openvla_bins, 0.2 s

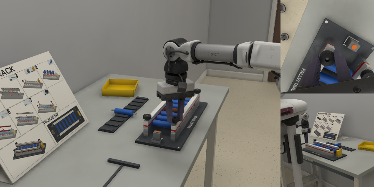R 112 78 1095, 1 94 34, -94 13 -31, 26. Base. Camera 1354, -1 -94 -34

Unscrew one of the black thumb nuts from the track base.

128 128 128 127 127 128 0 128 128 128
